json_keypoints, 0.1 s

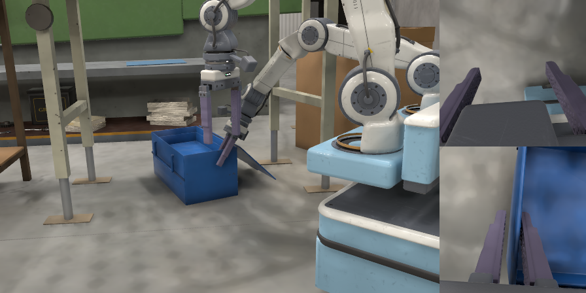R 877 -44 132, 23 48 -84, 91 -41 2, 16. L 551 300 343, 0 0 -100, 0 -100 0, 80. Camera -80 1011 580, 64 -72 -27, -75 -66 -3
{"right": {"points": [848.7, -102.3, 233.5, 860.2, -36.9, 131.9, 893.4, -51.8, 132.6]}, "left": {"points": [550.9, 299.9, 463.3, 550.8, 249.8, 343.4, 550.7, 349.8, 343.2]}}

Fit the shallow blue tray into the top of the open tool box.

{"right": {"points": [847.0, -101.5, 232.1, 858.2, -36.4, 130.4, 890.2, -50.5, 130.9]}, "left": {"points": [551.1, 299.9, 463.3, 550.9, 249.8, 343.4, 550.9, 349.8, 343.3]}}
